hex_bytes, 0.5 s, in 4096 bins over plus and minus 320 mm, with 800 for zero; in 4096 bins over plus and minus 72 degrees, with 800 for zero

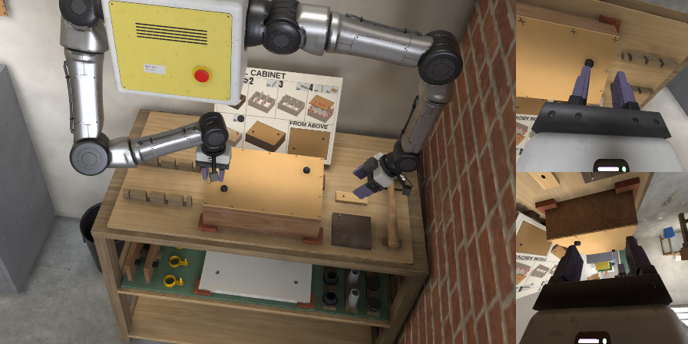R 370 1211 1114, -61 79 7, -12 0 -99, 70. L -65 1188 1110, 0 100 0, -99 0 12, 36. Base. Camera 1416, 4 73 69, 100 -5 0

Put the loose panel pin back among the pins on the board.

done
